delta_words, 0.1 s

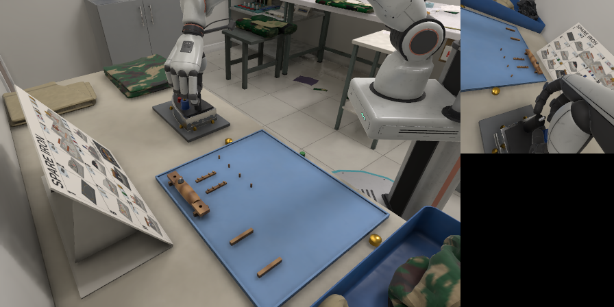R -118 452 857, 0 100 0, -25 -1 -97, 14, tips 16 41 155, 33 90 156, 9 63 99, -14 59 88, -30 57 79. Base. Camera 551, -1 61 79, 100 2 0

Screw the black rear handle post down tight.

R right 0 tipaway 0 close 9t491507499i508494499m500500500r500500500l500500500 B500500500
